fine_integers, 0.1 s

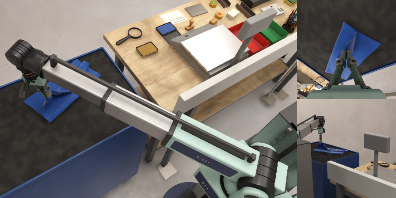R 498 -691 176, -15 13 -98, 75 -63 -20, 2. Base. Camera 580 -17 1117, -38 -40 -83, -83 54 12
49845,-69089,17647,-26834,-12462,1189,218,0,0,0

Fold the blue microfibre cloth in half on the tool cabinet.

51226,-70586,16938,-26120,-13396,1456,270,12,2,0
